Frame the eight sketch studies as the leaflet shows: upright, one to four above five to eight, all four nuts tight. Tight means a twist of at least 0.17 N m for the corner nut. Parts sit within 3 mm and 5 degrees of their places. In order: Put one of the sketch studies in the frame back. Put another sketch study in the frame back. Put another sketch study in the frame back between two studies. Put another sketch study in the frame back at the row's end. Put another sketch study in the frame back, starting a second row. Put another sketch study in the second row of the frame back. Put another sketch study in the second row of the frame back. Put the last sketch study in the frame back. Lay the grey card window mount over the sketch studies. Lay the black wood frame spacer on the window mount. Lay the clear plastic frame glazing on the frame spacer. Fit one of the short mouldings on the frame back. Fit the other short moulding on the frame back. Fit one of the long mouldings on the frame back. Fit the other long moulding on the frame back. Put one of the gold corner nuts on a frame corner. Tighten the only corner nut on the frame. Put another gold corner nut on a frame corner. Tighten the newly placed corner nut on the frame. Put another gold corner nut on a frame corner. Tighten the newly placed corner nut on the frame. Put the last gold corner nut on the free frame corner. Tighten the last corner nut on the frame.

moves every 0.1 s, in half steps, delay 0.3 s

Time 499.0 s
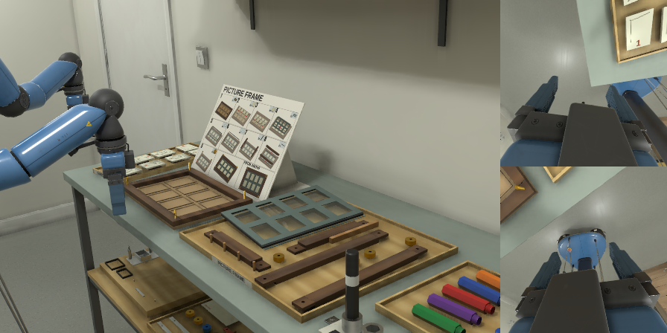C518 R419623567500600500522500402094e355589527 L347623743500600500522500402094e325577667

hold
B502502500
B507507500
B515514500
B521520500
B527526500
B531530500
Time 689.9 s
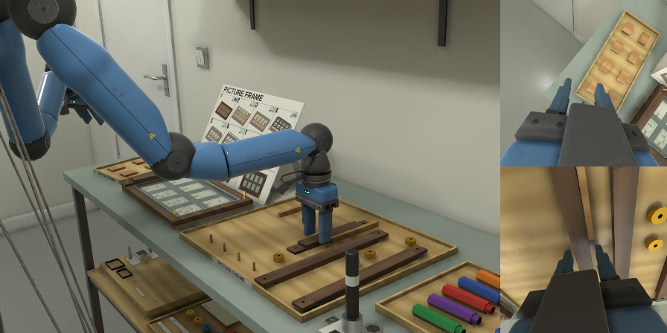C518 R531647564500600500556500417044e457585535 L366610726525583550589500455046e350598626

hold
R500502500
R498506502
R498508502
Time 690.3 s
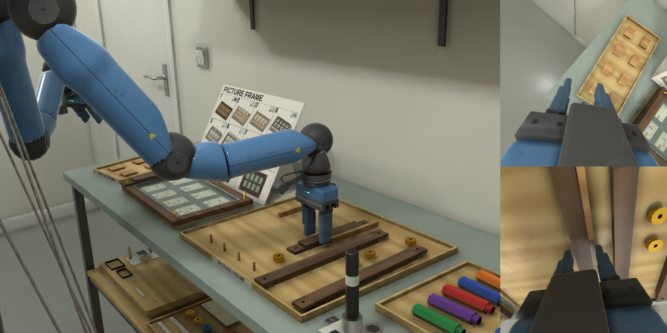C518 R531647564500600500556500417044e457585535 L365609727525582551590500456046e350598626

R496510504
R498508504
R498506502
R500502502
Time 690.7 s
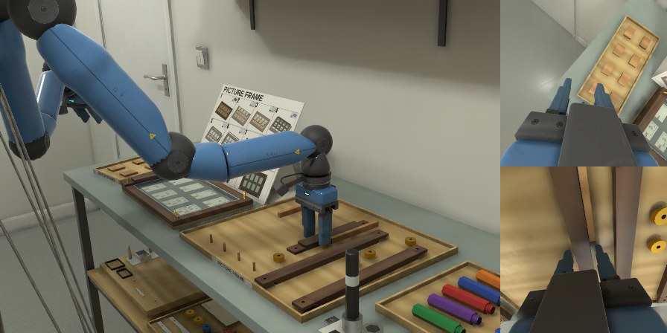C518 R531649564500600500556499417044e457585536 L365609727525582551590500456046e350598626

hold
hold
hold
R500500498500500500460
R500500498500500500460
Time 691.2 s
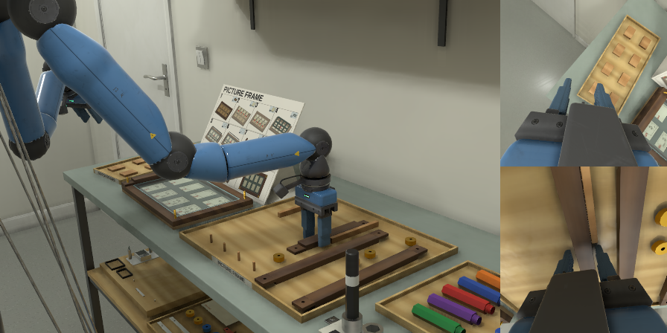C518 R531650565500600500556500417044e457585536 L365609727525582551590500456046e350598626

R500500500500500500460
hold
R500498500500500500460
R500498500500500500469
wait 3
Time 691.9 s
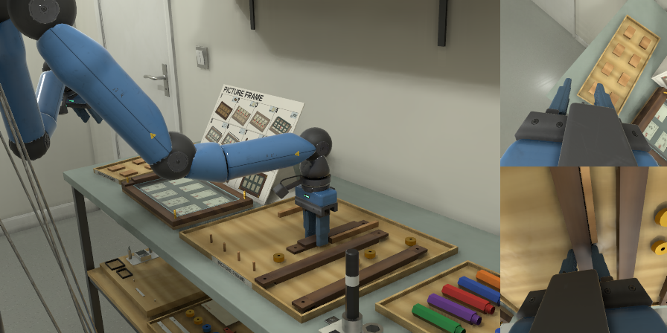C518 R531650565500600499556499417030e457585536 L365609727525582551590500456046e350598626

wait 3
R498478500
R498454500
R498438500
R492432503
R467448516
R442472530
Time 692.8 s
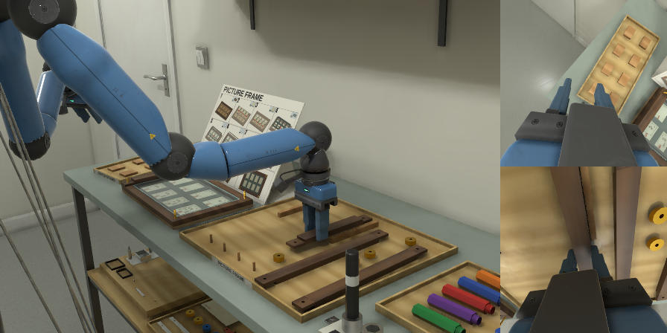C518 R531645565500600500556499417030e456585536 L366609727524582551590500456046e350598626

R431488537
R427496542 L498500500
R427500544
R429500543500502500500
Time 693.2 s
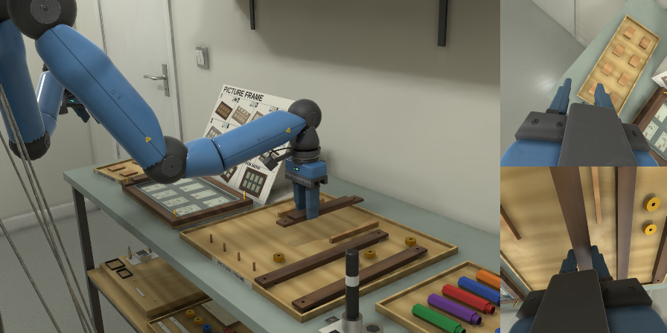C518 R524634568501600499556499417030e452588536 L366609727524582551590500456046e350598626

R429500541
R427500540
R425502540
R425502542502500502500
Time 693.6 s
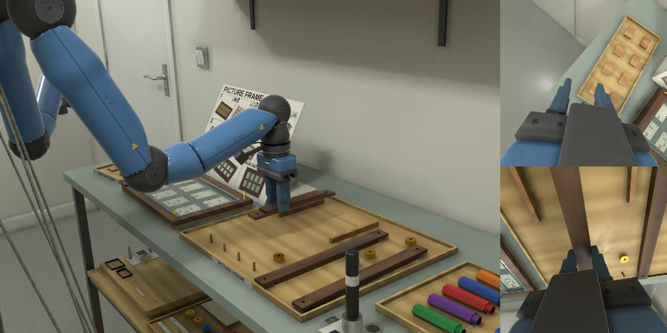C518 R508633578501600499555499417030e441592537 L365609727525582551590500456046e350598626

R429498543
R431498543
R431498543500502500500
R431498543
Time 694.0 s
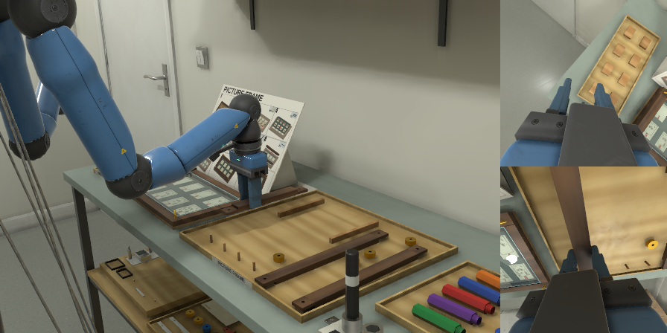C518 R492634587501600499555499417030e433595537 L365609727524582551590500456046e350598626

R429500545
R427502546
R427504542
R432508535
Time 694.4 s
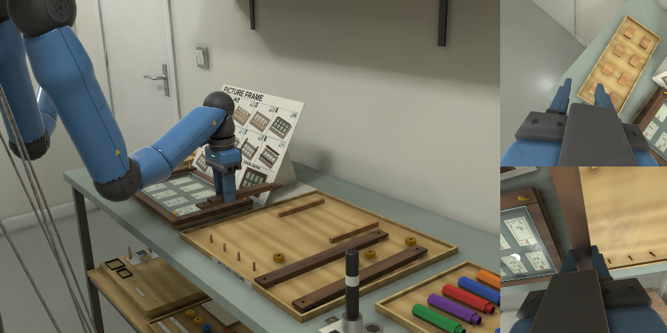C518 R476633597501600499554499416030e427596538 L365609727524582551590500456046e350598626

R456516523
R479522510
R494516502
hold
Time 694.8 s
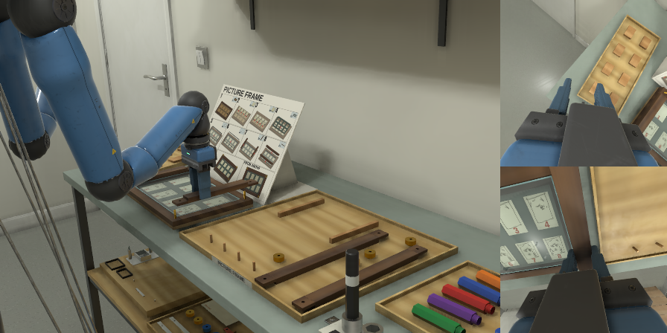C518 R460635607501600499554499416030e422596540 L365609727524582551590500456046e350598626

R500498500
hold
hold
hold
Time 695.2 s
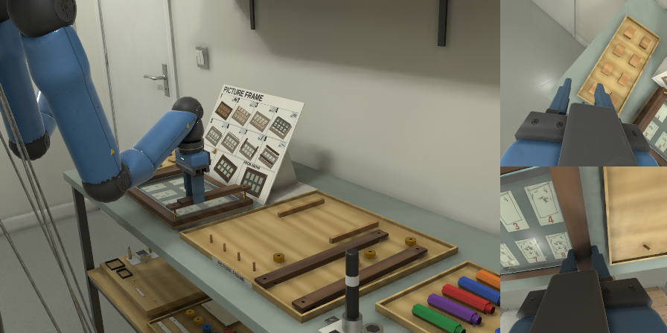C518 R458638608500600500554499416030e421597539 L365609727525582551590500456046e350598626

hold
R502502500
R502504502
R500504502
R498504502
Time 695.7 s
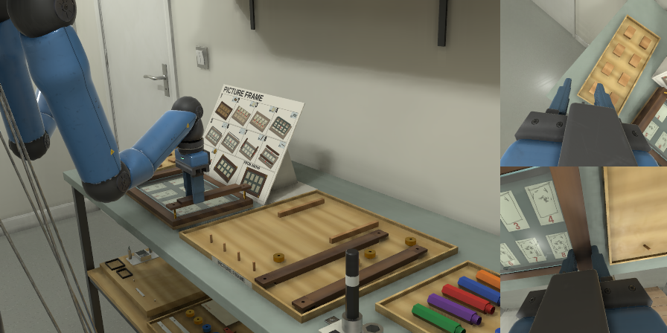C518 R458638608501600500554499416030e421597539 L365609727525582551590500456046e350598626

R498504502
R500506502
R500506500
R500506500
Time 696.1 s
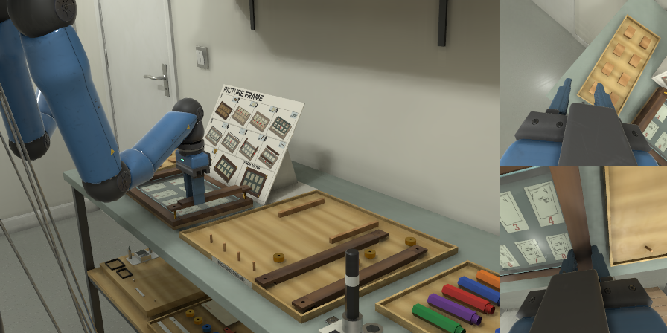C518 R458639609500600500554499416030e421597540 L365609727525582551590500456046e350598626

hold
R500502498
hold
hold
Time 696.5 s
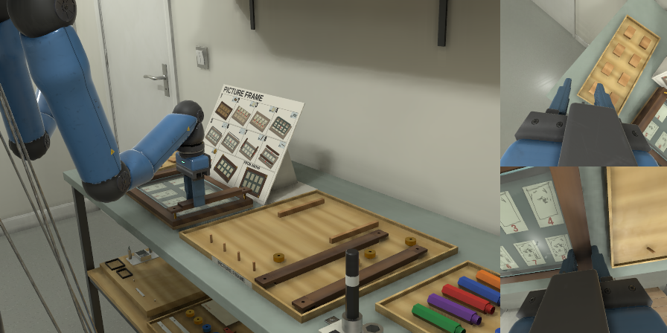C518 R458641609500600500554499416030e421597540 L365609727525582551590500456046e350598626

R500498500
hold
R500500500
R500502500
R500504500
R500506500
R500508500
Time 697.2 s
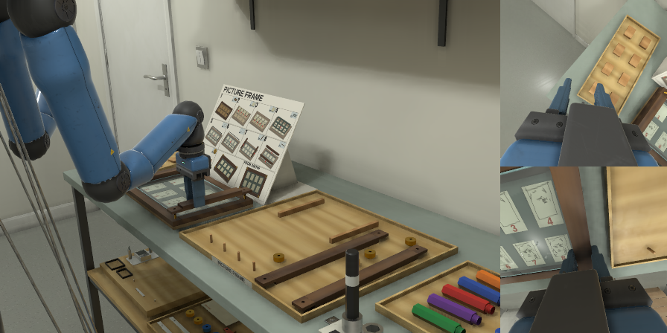C518 R458641609501600500554499416030e421597539 L365609727525582551590500456046e350598626

R500508500
R500508500
R500508500
R500508498
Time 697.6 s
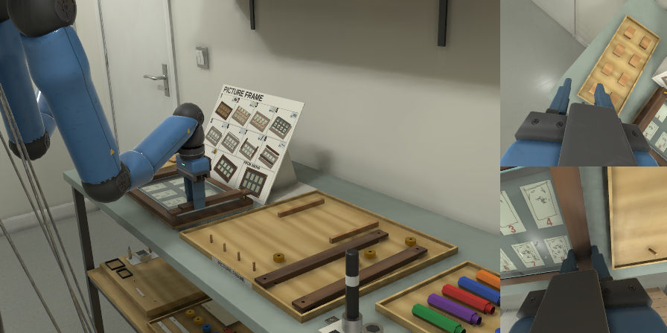C518 R458642609500600500554499416030e421597539 L365609727525582551590500456046e350598626

R500506500
R500506500
R500508500
R500506500
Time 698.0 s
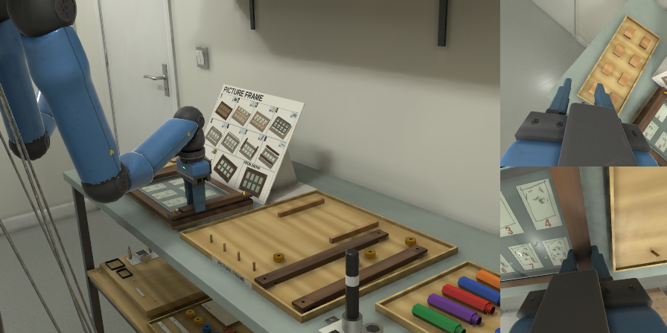C518 R458644609500600500554499416030e421597539 L365609727525582551590500456046e350598626

R500502500
R500502500
hold
R500500500
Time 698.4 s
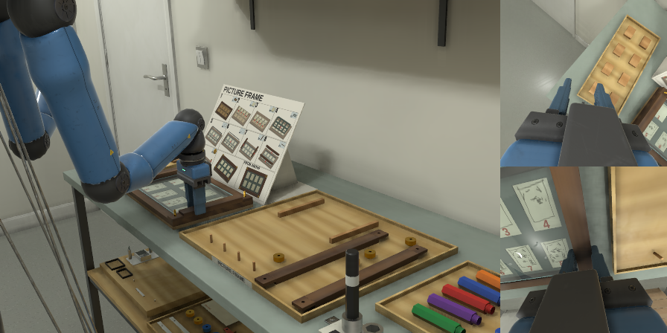C518 R458646609500600500554499416030e421597539 L365609727525582551590500456046e350598626

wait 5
R500500500500500500515
R500500500500500500514
hold
hold
hold
hold
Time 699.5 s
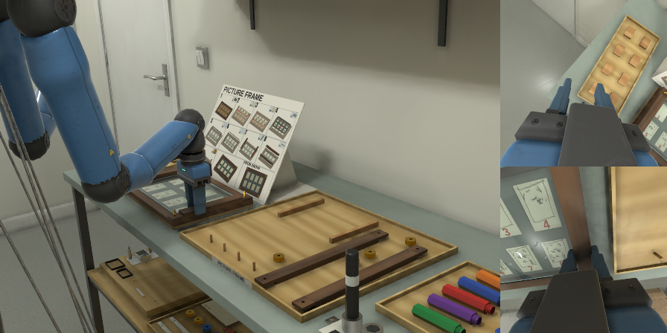C518 R458646609500600500554499416034e421597539 L365609727525582551590500456046e350598626

R500496500
R500480500
R500462500
R513452485
R530452466
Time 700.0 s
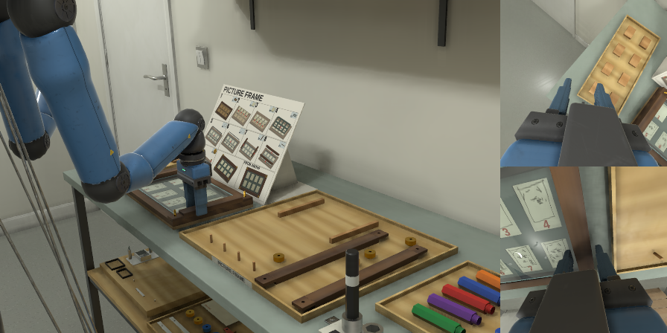C518 R458646609500600500554499416044e421597539 L365609727525582551590500456046e350598626

R544470449
R553490436
R557504432
R557510432500498500500
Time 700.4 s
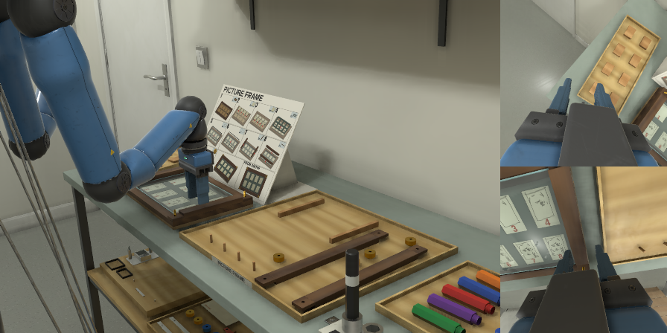C518 R461636606500600500554500416044e422597538 L365609727525582551590500456046e350598626

R555506436
R556500438
R560498437
R560500437
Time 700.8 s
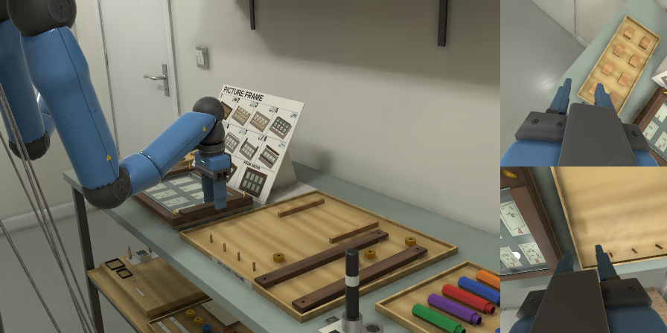C518 R473636591500600500555500416044e423598532 L365609727525582551590500456046e350598626

R558502440498498498500
R556504440
R552504440
R552502438
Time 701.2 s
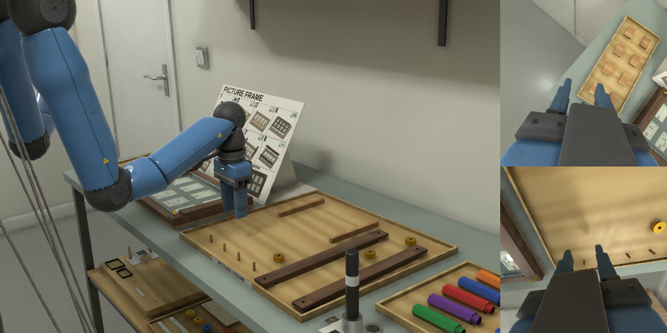C518 R486636577500600500555500417044e425598529 L365609727525582551590500456046e350598626

R552502440500498500500
R554500442
R558500440
R561502435
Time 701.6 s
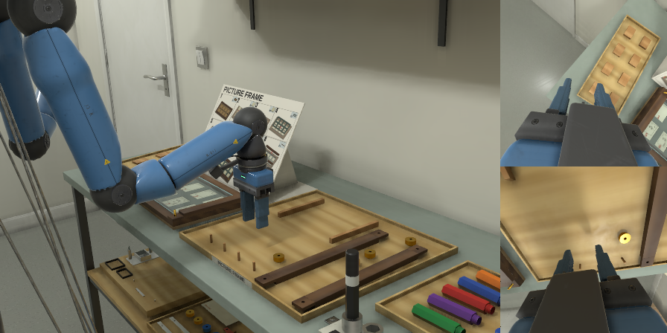C518 R498637563500600500556500417044e429598527 L365609727525582551590500456046e350598626

R561502435
R557504436
R550518442498498498500
R540532451
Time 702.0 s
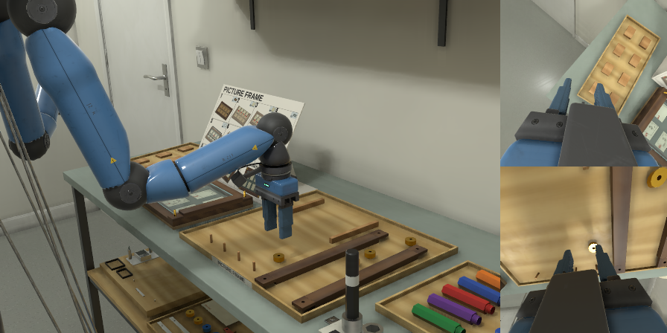C518 R511637549500600500557500418044e436596526 L365609727525582551590500456046e350598626

R524538470
R507536487500500500500
R498522498
hold
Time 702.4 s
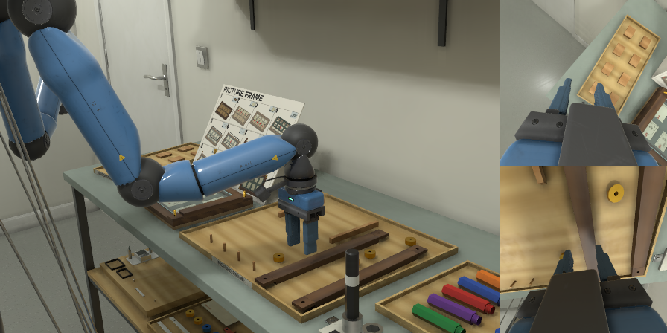C518 R522641536500600500557500418044e443593523 L365609727525582551590500456046e350598626

hold
hold
R500500500
R500502500
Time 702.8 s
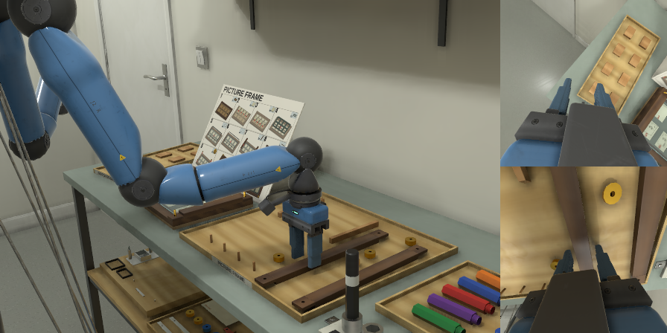C518 R522647534500600500557500418044e444593523 L365609727525582551590500456046e350598626

R500506502
R498508502
R498510500
R496510500
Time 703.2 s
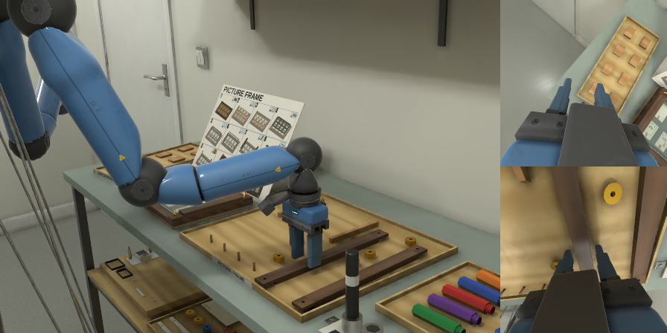C518 R522647534500600500557500418044e443593523 L365609727525582551590500456046e350598626

R498508500
R500506500
hold
R500500500
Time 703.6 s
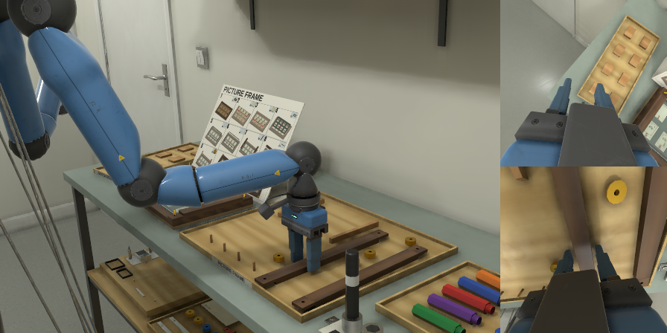C518 R522649535500600500557500418044e443594523 L365609727525582551590500456046e350598626

R500500500500500500460
R500500500500500500460
R500500500500500500460
R500498500500500500460
hold
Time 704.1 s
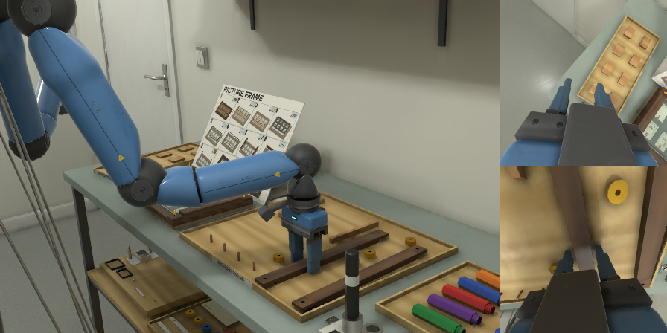C518 R522650535500600500557500418044e443594523 L365609727525582551590500456046e350598626

hold
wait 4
R500478498
R502456500
R498438504
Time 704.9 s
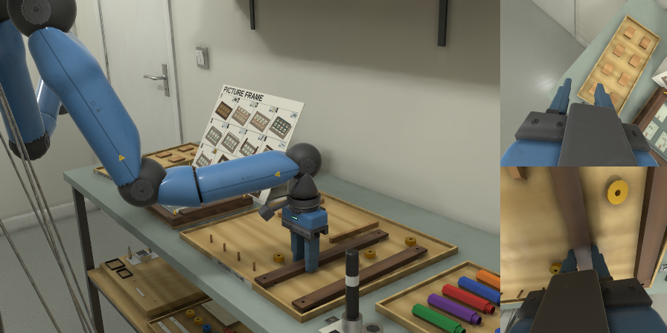C518 R522650535500600500557500418030e443594523 L365609727525582551590500456046e350598626

R491428511500496500500
R482448521500484500500
R474476530500472500500
R470492534500468500500
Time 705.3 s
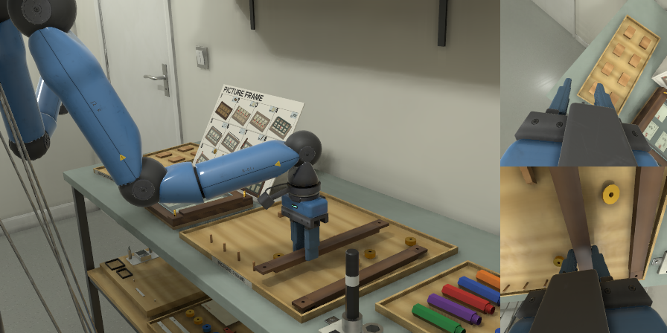C518 R522641535500600500557500418030e444593523 L365609727524582551590500456046e350598626

R470496534500468500500
R469498536502468500500
R467502537502468500500
R467502539500466500500
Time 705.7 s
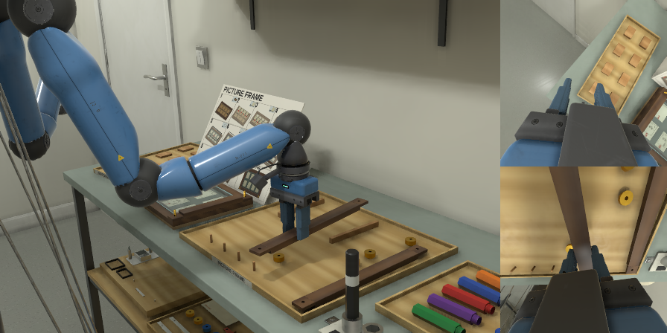C518 R517634541501600499571499430030e441594525 L365609727525582551590500456046e350598626

R467500541500466500500
R467498541500468500500
R467498539500468500500
R467500537502468500500
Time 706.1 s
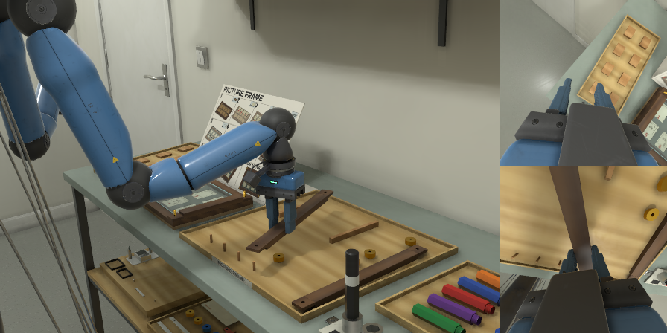C518 R510634549501600500587499450030e436596526 L365609727524582551590500456046e350598626

R467500537502468502500
R467498539500468500500
R465496539500468500500
R467496537500468500500
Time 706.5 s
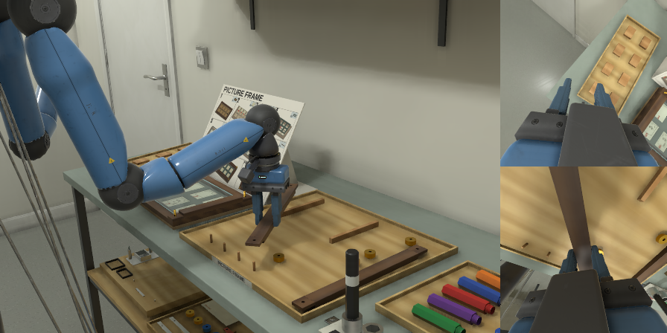C518 R503634558501600500597499474030e432597527 L365609727524582551590500456046e350598626

R469496538502468500500
R471496548502470502500
R475496562500476502500
R477500572500482500500
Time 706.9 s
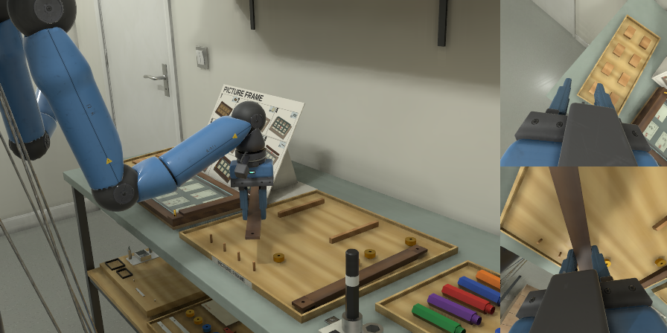C518 R495634567501600500600499499030e428597529 L365609727524582551590500456046e350598626

R480504578502484500500
R480502580502486500500
R480500582502488500500
R482496584502488500500
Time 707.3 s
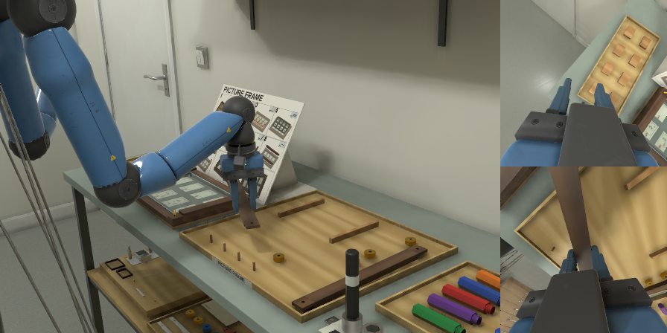C518 R489633580501600500598499518030e429597533 L365609727524582551590500456046e350598626

R484494583500488500500
R482496586500488500500
R478500586502486500500
R480498582502486500500
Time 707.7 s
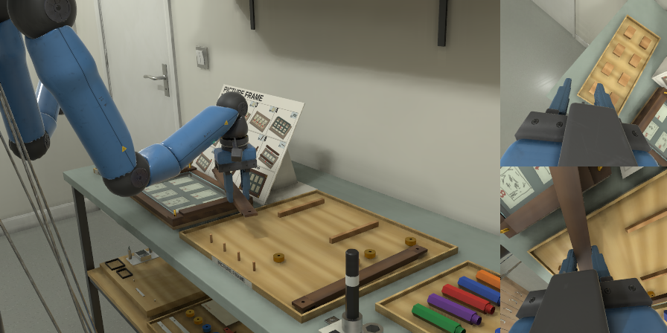C518 R485634599501600500596499528030e432594542 L365609727524582551590500456046e350598626

R484496579502488500500
R484496579502488500500
R482498582502488500500
R482498584502488500500
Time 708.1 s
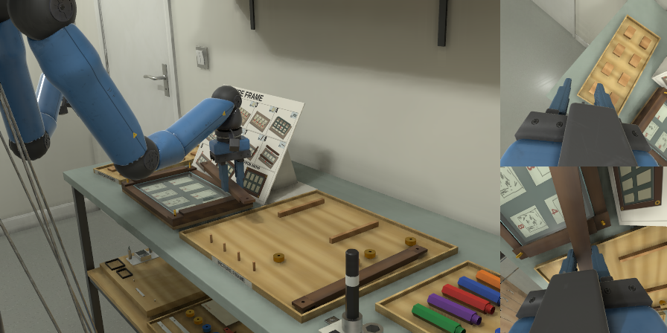C518 R481634618501600500592499538030e435589554 L365609727524582551590500456046e350598626

R484500581502486500500
R486508579502486500500
R487516573502488502500
R489524547
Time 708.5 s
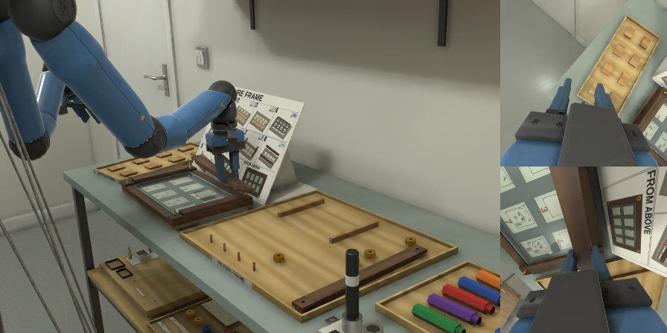C518 R478634636501600500589499546030e438580567 L365609727524582551590500456046e350598626

R495528518502498500500
R498518504
hold
R500498498
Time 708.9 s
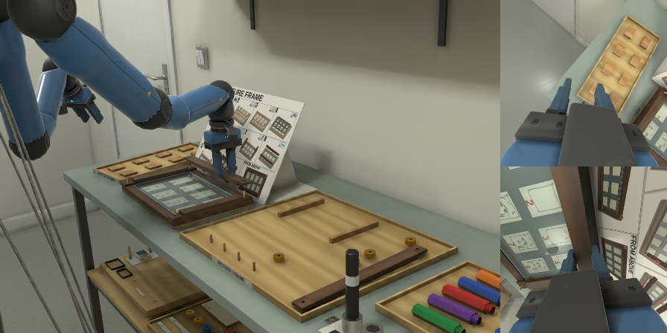C518 R475637651500600500584500554031e440568579 L365609727524582551590500456046e350598626

hold
hold
R500502500
hold
